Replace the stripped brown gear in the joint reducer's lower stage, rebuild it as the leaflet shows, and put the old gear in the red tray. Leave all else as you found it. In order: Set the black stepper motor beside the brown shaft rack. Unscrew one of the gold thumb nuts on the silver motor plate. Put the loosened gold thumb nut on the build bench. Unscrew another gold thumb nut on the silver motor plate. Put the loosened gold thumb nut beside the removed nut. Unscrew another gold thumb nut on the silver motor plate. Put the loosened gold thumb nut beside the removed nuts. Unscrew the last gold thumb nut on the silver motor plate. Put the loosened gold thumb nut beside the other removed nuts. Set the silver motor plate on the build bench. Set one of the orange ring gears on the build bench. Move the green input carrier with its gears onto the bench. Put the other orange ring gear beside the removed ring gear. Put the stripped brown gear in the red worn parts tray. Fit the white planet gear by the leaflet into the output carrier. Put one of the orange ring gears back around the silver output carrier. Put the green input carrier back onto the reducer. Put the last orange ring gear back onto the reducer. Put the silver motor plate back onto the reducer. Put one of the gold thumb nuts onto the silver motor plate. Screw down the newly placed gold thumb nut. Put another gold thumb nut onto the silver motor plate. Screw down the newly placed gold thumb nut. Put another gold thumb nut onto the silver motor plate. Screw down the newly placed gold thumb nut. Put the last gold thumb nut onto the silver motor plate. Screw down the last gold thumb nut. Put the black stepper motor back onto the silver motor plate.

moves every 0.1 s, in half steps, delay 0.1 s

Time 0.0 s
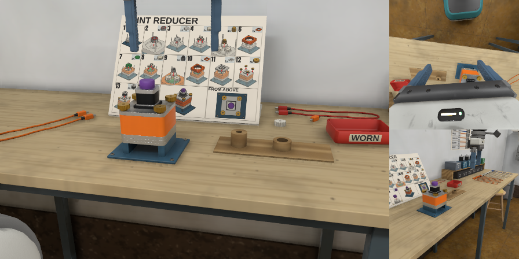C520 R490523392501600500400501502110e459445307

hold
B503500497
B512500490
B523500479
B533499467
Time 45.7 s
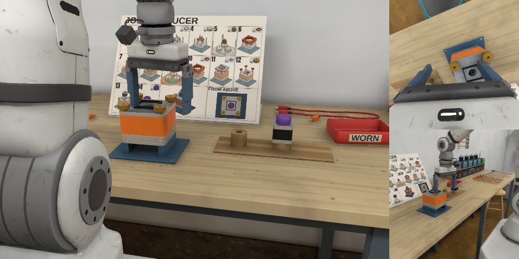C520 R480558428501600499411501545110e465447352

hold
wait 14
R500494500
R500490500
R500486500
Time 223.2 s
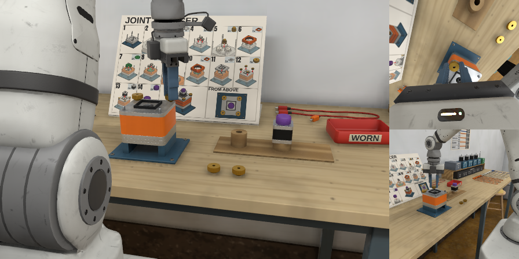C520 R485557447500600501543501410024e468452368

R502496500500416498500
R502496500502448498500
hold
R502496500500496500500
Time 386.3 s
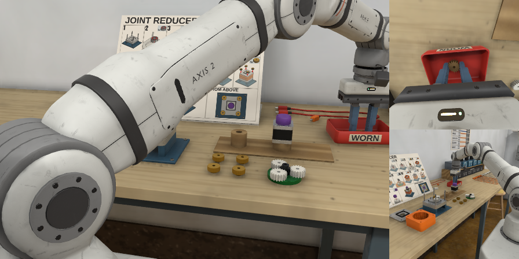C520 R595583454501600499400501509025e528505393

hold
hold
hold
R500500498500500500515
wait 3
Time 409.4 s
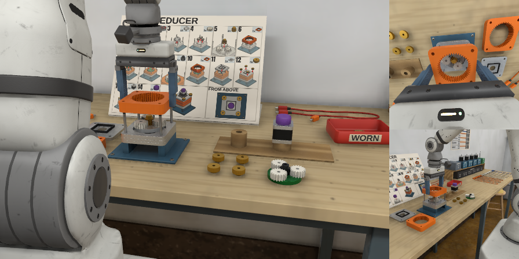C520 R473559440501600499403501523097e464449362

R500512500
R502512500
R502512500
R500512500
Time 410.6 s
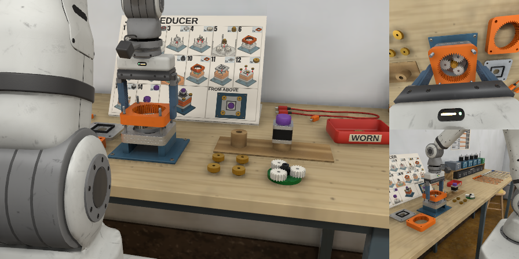C520 R473566440501600499403501523097e465451365

R500504500
R500506500
R500506500
R500506500
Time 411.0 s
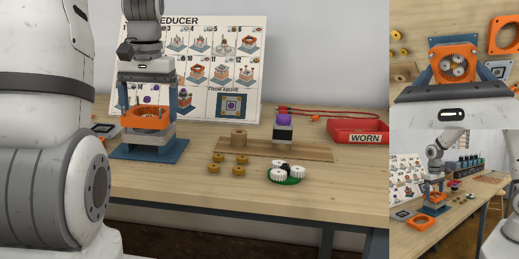C520 R473567440501600499403501523097e465451366

R500504500
R500504500
R500506500
R500506500
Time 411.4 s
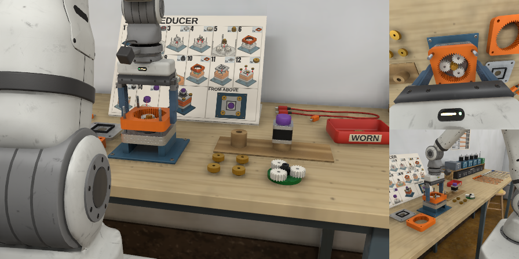C520 R473568440501600499403501523097e465451367

R500504500
R500502500
R500502500
R500504500
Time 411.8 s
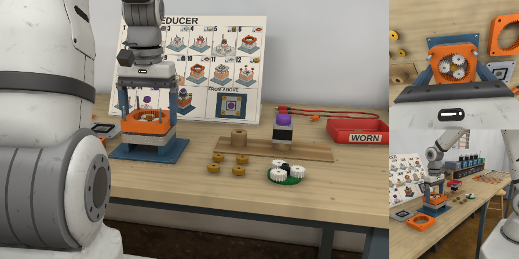C520 R473569440501600499403501523097e465451368

hold
R500502500
R500502502
hold
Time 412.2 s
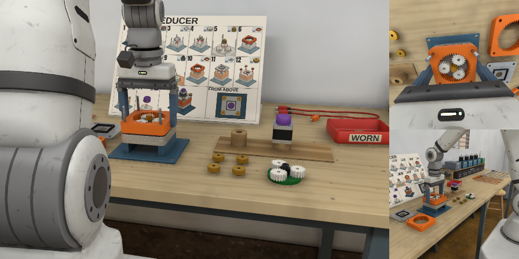C520 R473570440501600499403501523097e465452368

R500502500
R500504500
R500504500
R500504500
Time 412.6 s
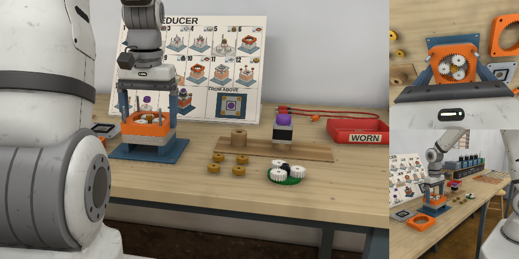C520 R473571440501600499403501523097e465452368

R500506502
R500500500
hold
hold
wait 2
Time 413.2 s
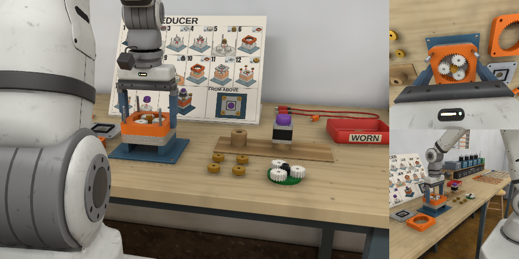C520 R473571440501600499403501523097e465452368

hold
R500500502500500500514
hold
hold
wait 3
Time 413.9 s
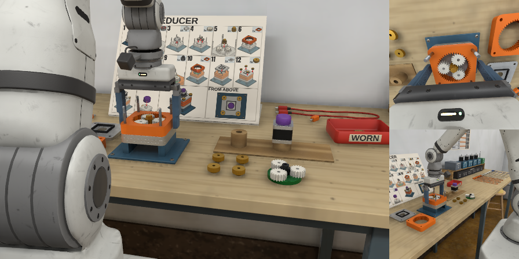C520 R473571440501600499403501523110e465452369

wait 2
R500488498
R500474498
R500460500
R500452500
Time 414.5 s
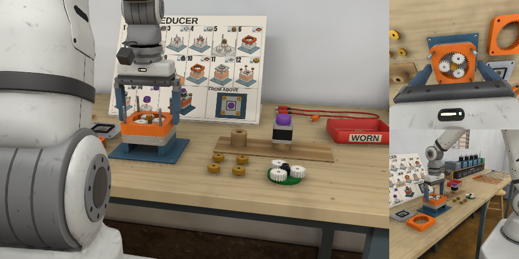C520 R473567440501600499403501523110e465451367

R498448502
R498446500
R498456500
R500468498
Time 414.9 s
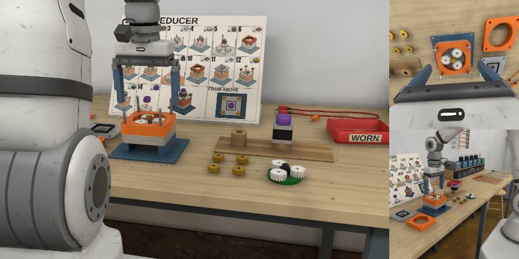C520 R473557440501600499403501523110e464449362

R500482498
hold
R500500500
hold
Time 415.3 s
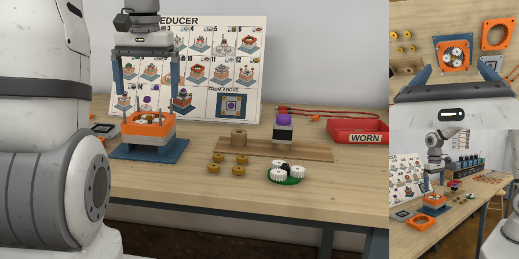C520 R473554440501600499403501523110e464448359

hold
hold
R502488498500494500495
R509478495500486500500
R526478487500478500500
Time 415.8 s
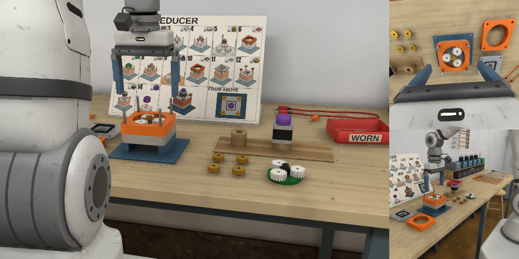C520 R473552440501600499402501520110e464448359

R543488479500472500495
R556498470500466500495
R562504467500460500495
R564504465500458500495
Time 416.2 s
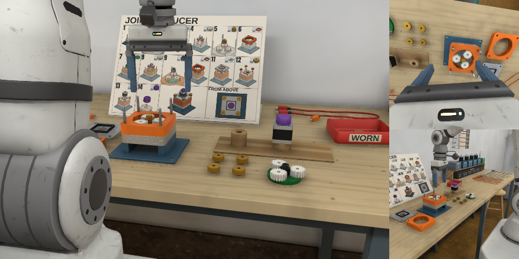C520 R482551435501600500400501499097e465447355

R566504465500460498495
R568506466500460498495
R568506466500460500495
R566506467500458500495
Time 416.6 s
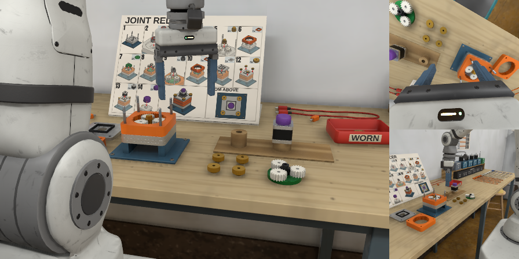C520 R496552428501600500405501470087e468447352

R566504465500458498495
R567504463498458498495
R569504464498460498500
R568506466500460500500
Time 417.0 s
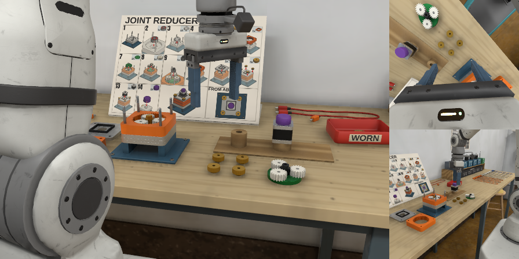C520 R509553421501600500417501444080e471447350

R566506467500460500500
R566506467500458498500
R566504465500458498500
R566504465500460498500
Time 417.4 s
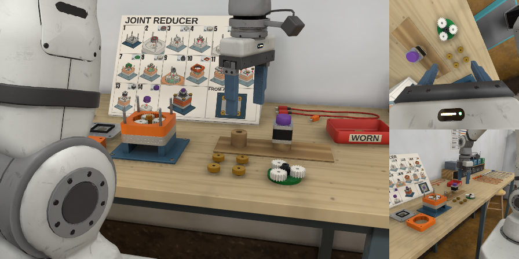C520 R523554414501600501437501422080e475447350

R566504465500460500500
R566512469498460500500
R562526469498460500500
R543554479500470498500
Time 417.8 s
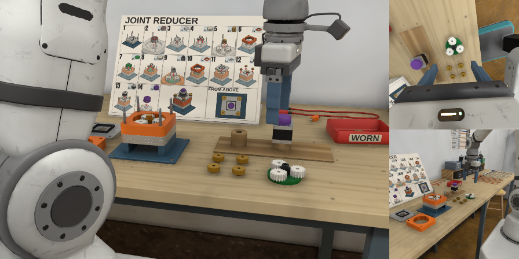C520 R537556407500600501462501408080e480448350

R522574486500480498500
R504582496500488498500
R500576500
R498562500500496500500
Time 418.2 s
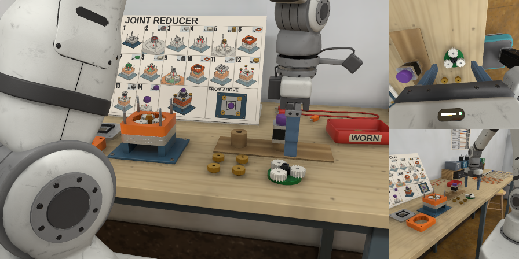C520 R541570405501600501475501403080e487451355

R500544500
R500524500500498500500
hold
hold
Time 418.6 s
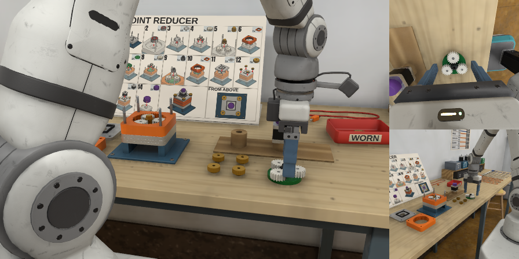C520 R541578405500600501476501403080e492454360

hold
R500506500
R502514500
R502520500
R502520502
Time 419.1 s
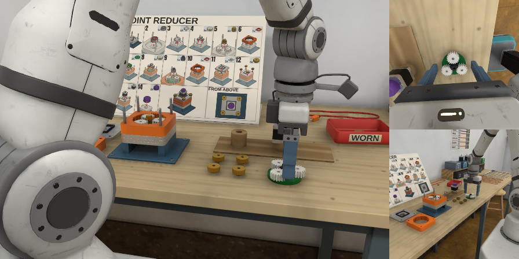C520 R541580405501600501476501403080e493454360

R500518502
R500516502
R500512500
hold
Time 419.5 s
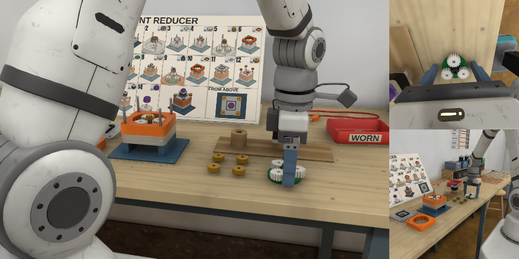C520 R541584405500600501476501403080e495456362

R500500500
hold
R500498500500500500495
R500500500
R500502500500500500495
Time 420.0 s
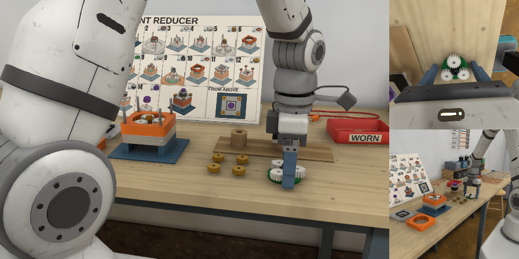C520 R541584405500600501476501403075e495456363

R500502500500500500497
hold
hold
R500500498500500500495
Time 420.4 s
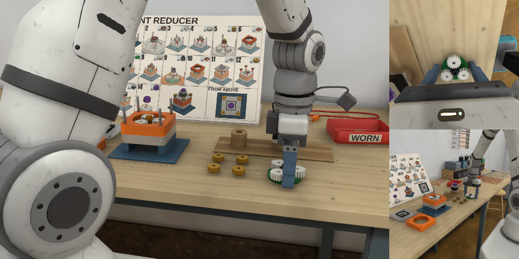C520 R541585405500600501476501403072e495456363

hold
R500500500500500500495
hold
R500498500500500500495
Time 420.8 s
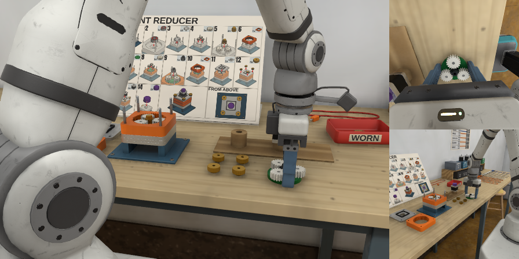C520 R541585405500600501476501403064e495456363

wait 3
R500496500
R500492500
R500488500
R500488500
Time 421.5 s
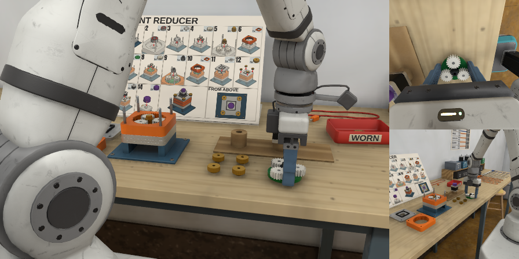C520 R541584405501600501476501403063e495456362

R500490500
R500490500
R500492500
hold
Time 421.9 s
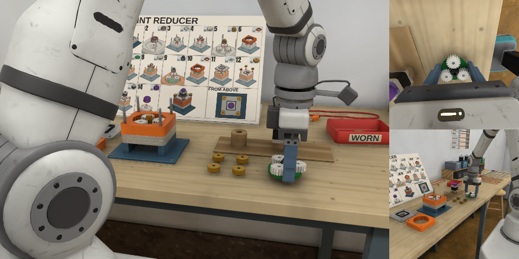C520 R541582405500600501476501403063e494455361

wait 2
R500490500
R500482500
R500472500
R500466500
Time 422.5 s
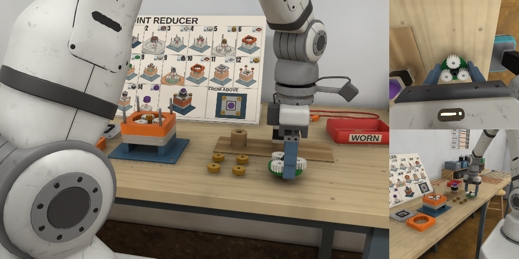C520 R541580405501600501476501403063e493454360

R500454500
R500446500
R500436500
R500430500
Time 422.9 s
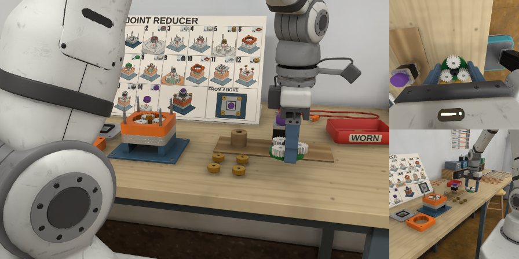C520 R541571405501600501476501403063e489452357

R496428500
R492430501
R475446511
R455464523
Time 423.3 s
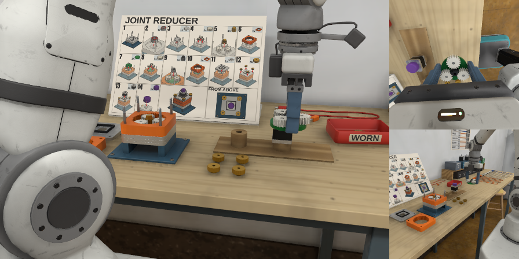C520 R541557405501600501476501403063e483449351

R440484531
R436492535500502500500
R438498535
R438498535
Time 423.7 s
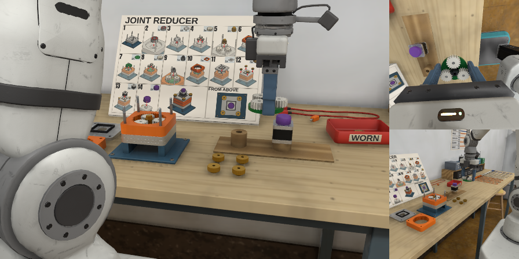C520 R530552411501600501476501403063e477447349

R438496533
R436496531
R436496531
R436496533
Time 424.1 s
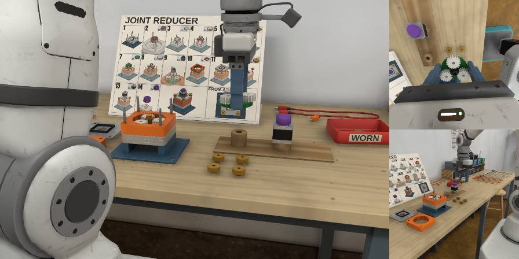C520 R517552418501600501475501403063e473447350

R436496533
R436496533
R436496535
R436498535
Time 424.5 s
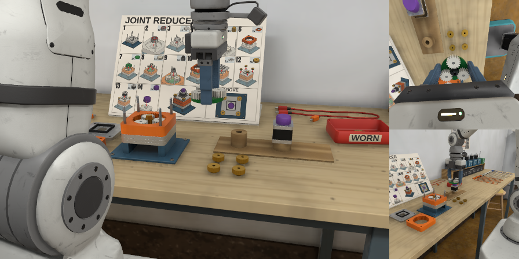C520 R504551424501600501476501403063e470447351

R436498533
R436496531
R436496531502502502500
R436498531
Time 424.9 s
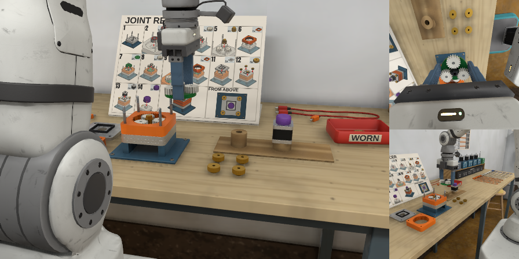C520 R491551431501600501475501403063e467447353

R438504531
R442512529500500500500
R459530521
R476544513
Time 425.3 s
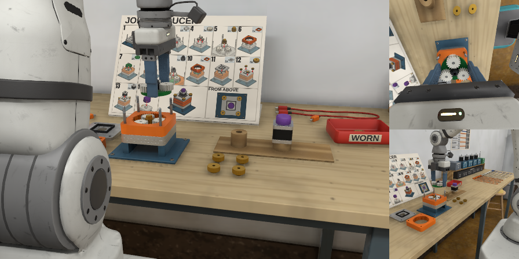C520 R478552437501600501475501403063e465448357

R491546505
R498540502
R500530500
R500522498
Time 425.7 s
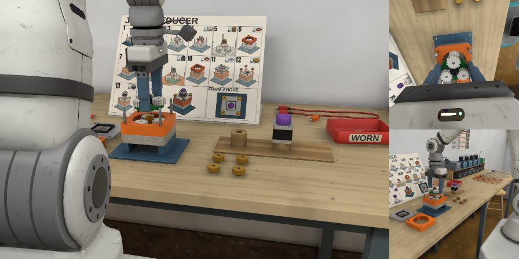C520 R475561439501600501475501403063e465450362

R500510498
R500502500
hold
hold
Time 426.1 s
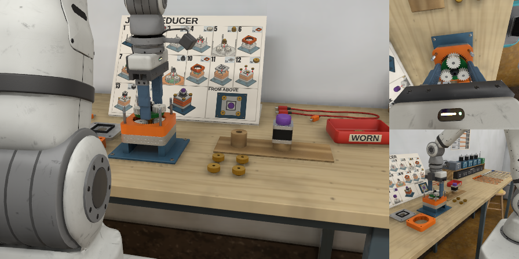C520 R475564439501600501475501403063e465450364

hold
R500500500
hold
R500502500
hold
R500502500
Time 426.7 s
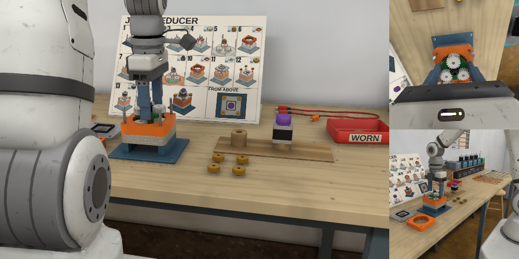C520 R475564439501600501475501403063e465450364

R498502500
R498502498
hold
R500500500
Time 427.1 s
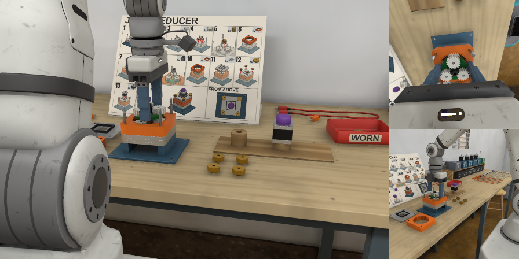C520 R475565439501600501475501403063e465450365

R500502502
R500504502
R500504500
hold
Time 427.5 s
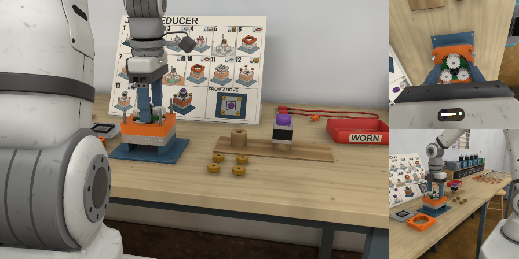C520 R475565440501600501475501403063e465450365

R500502498
R500502498
hold
R500502500
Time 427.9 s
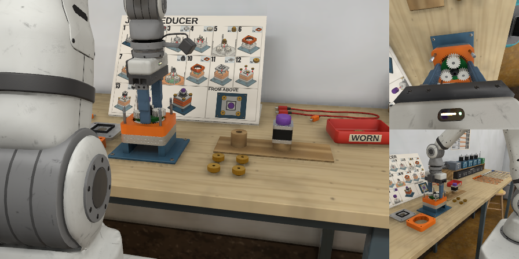C520 R475566439501600501475501403063e465451365

hold
R500502500
R500502500
R500502500
hold
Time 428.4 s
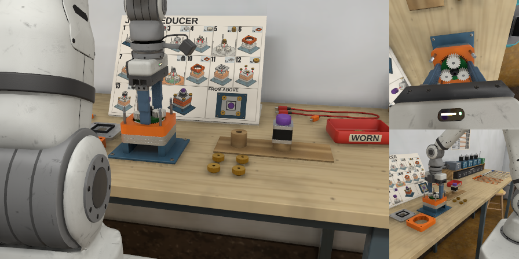C520 R475566439501600501475501403063e465451366

hold
R500500500
hold
hold
hold
R500500500500500500517
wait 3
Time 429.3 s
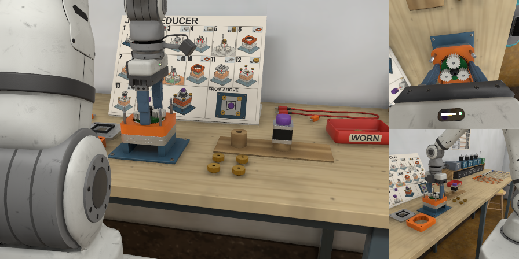C520 R475566439501600501475501403073e465451366

hold
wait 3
R500488500
R500474500
R502460498
